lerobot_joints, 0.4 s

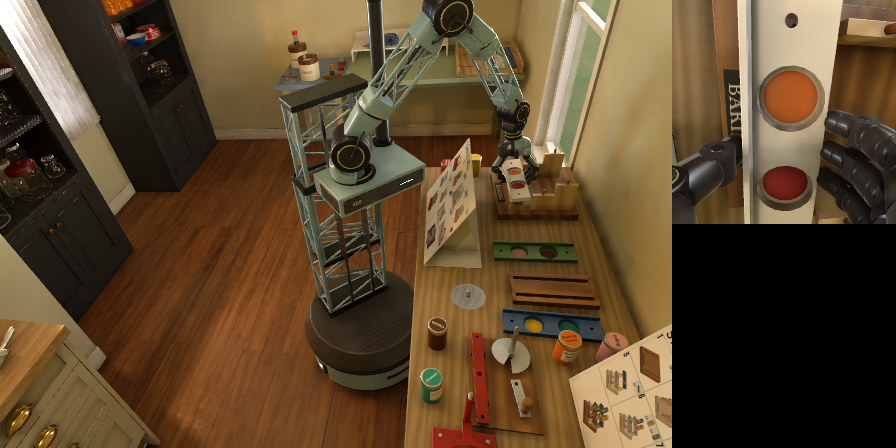R joints -61 34 12 117 -25 24 41, 275 581 105, 10 12 -99, 61 77 16, 64, tips 0 -44 175, 30 43 178, 0 43 178, -30 43 178. Torso joints 580. Base. Camera 1201 -567 1084, -71 29 -64, 47 87 -12
{"j1.pos": -61.2, "j2.pos": 33.6, "j3.pos": 12.0, "j4.pos": 116.7, "j5.pos": -24.9, "j6.pos": 23.6, "j7.pos": 41.4, "grip.pos": 42, "thumb_x.pos": 0.0, "thumb_y.pos": -44.3, "thumb_z.pos": 175.3, "index_x.pos": 30.3, "index_y.pos": 43.0, "index_z.pos": 177.8, "middle_x.pos": 0.0, "middle_y.pos": 43.0, "middle_z.pos": 177.8, "ring_x.pos": -30.3, "ring_y.pos": 43.1, "ring_z.pos": 177.7, "t1.pos": 580.0, "forward.pos": 0.0, "left.pos": 0.0, "turn_left.pos": 0.0}

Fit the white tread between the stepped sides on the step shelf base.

{"j1.pos": -61.5, "j2.pos": 34.5, "j3.pos": 11.6, "j4.pos": 116.3, "j5.pos": -25.1, "j6.pos": 23.1, "j7.pos": 41.5, "grip.pos": 32, "thumb_x.pos": 0.0, "thumb_y.pos": -20.1, "thumb_z.pos": 170.2, "index_x.pos": 30.3, "index_y.pos": 29.0, "index_z.pos": 175.7, "middle_x.pos": 0.0, "middle_y.pos": 29.0, "middle_z.pos": 175.8, "ring_x.pos": -30.3, "ring_y.pos": 29.9, "ring_z.pos": 175.7, "t1.pos": 580.0, "forward.pos": 0.2, "left.pos": 0.0, "turn_left.pos": 0.0}
